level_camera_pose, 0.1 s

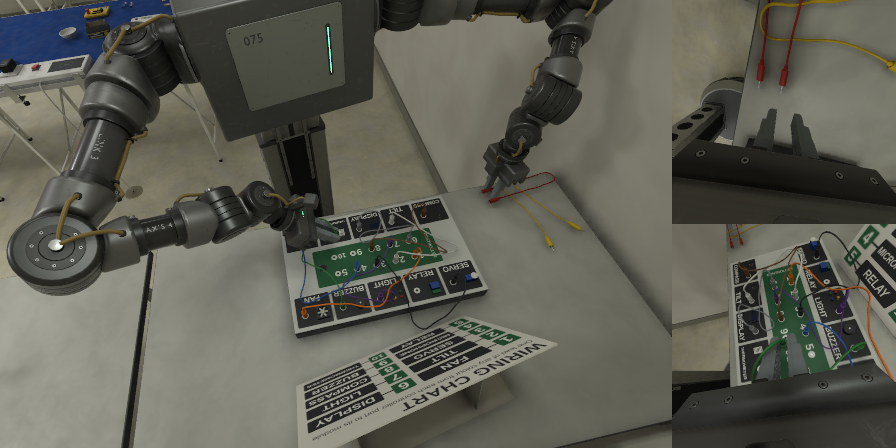R -51 677 441, 69 71 10, 17 -3 -98, 11. L 376 747 615, -4 100 -1, 30 0 -95, 22. Base. Camera 831, -5 82 57, 100 6 0
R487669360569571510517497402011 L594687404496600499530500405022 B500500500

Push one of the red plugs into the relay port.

R485673361568573508513500401000 L596691407499600500531500405022
